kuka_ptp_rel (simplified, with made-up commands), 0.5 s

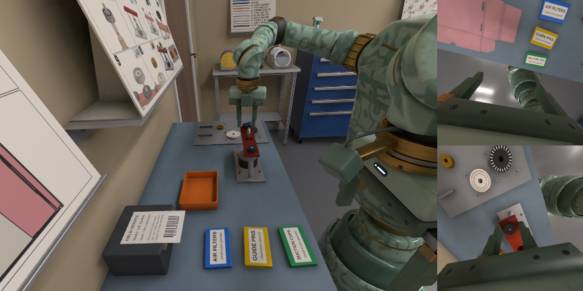R joints 118 46 -108 117 -111 96 -40, 446 -195 124, 0 -1 -100, -98 20 -1, 36. L joints 102 69 -74 137 -121 128 -157, 346 272 188, 0 0 -100, 0 -100 0, 110. Torso joints 276. Base. Camera 531 438 434, 2 -85 -53, -100 1 -4

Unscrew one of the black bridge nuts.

R: PTP_REL {A1 -5.92, A2 1.11, A3 7.12, A4 0.06, A5 -4.97, A6 5.60, A7 62.42}
